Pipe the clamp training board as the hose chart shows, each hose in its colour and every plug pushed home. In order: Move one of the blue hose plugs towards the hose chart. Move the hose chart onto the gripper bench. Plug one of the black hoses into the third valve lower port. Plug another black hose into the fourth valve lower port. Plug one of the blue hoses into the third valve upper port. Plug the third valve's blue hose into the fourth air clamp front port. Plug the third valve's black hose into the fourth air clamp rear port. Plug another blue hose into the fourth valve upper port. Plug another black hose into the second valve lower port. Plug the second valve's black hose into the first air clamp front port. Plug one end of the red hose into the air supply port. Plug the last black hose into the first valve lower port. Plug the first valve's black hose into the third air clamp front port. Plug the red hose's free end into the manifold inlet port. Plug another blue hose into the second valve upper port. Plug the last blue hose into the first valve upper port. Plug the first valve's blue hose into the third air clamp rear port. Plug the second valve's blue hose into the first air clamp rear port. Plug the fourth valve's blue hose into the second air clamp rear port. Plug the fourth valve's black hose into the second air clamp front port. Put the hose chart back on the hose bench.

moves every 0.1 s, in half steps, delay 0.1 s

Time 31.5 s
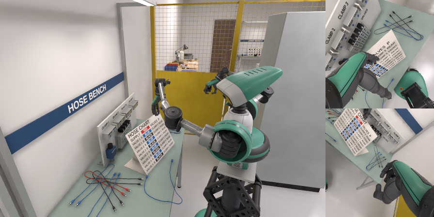C524 R593631606500600500400500507010t517529606i517565608m506543574r490540566l478539560e678614560 L495639544543587476567451445096t515512623i521394624m504394625r488394621l472396602e507612462

B541536488
B538533489
B534529490
B529525492
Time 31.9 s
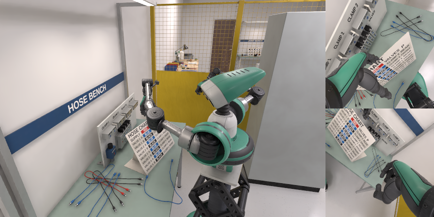C524 R577631602500600500401500510010t517529606i517565608m506543574r490540566l478539560e660614553 L477639543543587475565451442096t515512623i521394624m504394625r488394621l472396602e486612461

B523520493
B517514495
B510508497
hold
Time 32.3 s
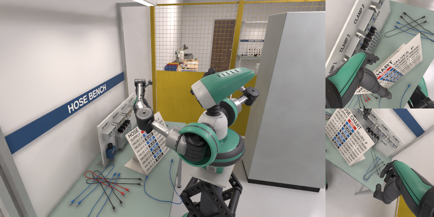C524 R569631600500600500401500512010t517529606i517565608m506543574r490540566l478539560e652614550 L468640544543587474564451441096t515512623i521394624m504394625r488394621l472396602e477612461

hold
hold
hold
hold
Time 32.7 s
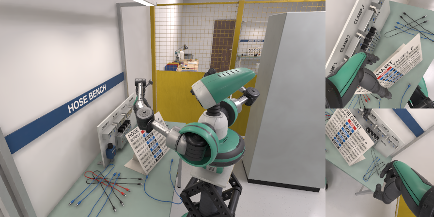C524 R570631600499600500401499512010t517529606i517565608m506543574r490540566l478539560e652614550 L469639544542587474565451441096t515512623i521394624m504394625r488394621l472396602e476612461

L488500506502500502500t500493501i500502500m500502500r500502500l500501501
L480500512504502504500t500488501i500507501m500508500r500508500l500505503e506490506
Re500492498 L472506518506502506500t500484501i500512501m500513500r500512500l501508505e508486506
Re500502500 L466518520508502506500t500486500i500515501m500513500r500512500e508488506
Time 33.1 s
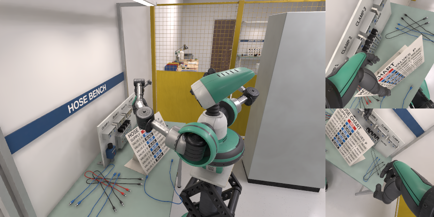C524 R569631600500600500401500512010t517529606i517565608m506543574r490540566l478539560e652612550 L465639546540588476565454440084t515501624i521402625m504401625r488402621l472400605e478610462

L472538516502500500500t500487500i500513500m500512500r500512500l501508503e510504512
Re500504500 L480544512496496496500t500487500i500512500m500512500r500512500l500510503e512506516
L492546506494496496500t500493500i500512500m500512500r500512500l500513502e510508512
L498534500496496496500t500495500i500507500m500512500r499511500l499510500e502508506
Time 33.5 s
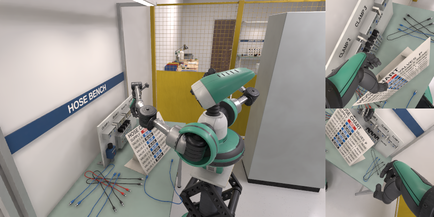C524 R569631601500600500401500512010t517529606i517565608m506543574r490540566l478539560e652613550 L461648549541587475565452441052t515485624i521419625m504417625r488417621l473415611e480611465

L500516498498498498500t500497500i500505500m500505500r499505500e498504500
L500506498i500503500m500504500r500504500l499500499
Lt500499500i500502500m500501500l500501500
Lt500490499i500506500m500504500
